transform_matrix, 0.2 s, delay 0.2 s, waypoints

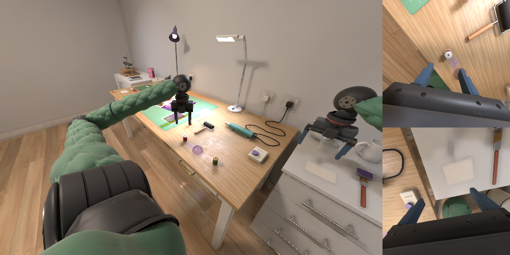R 770 15 156, 0 0 -100, 0 -100 0, 110. L 492 562 149, 0 0 -100, 71 -71 0, 60. Camera 119 71 524, 55 62 -56, 75 -66 0
right matrix: 1.000 -0.001 -0.001 0.770 -0.001 -1.000 -0.002 0.015 -0.001 0.002 -1.000 0.156; gripper: 0.110
left matrix: 0.708 0.706 0.000 0.492 0.706 -0.708 0.001 0.562 0.001 -0.001 -1.000 0.149; gripper: 0.060

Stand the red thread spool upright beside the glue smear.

done
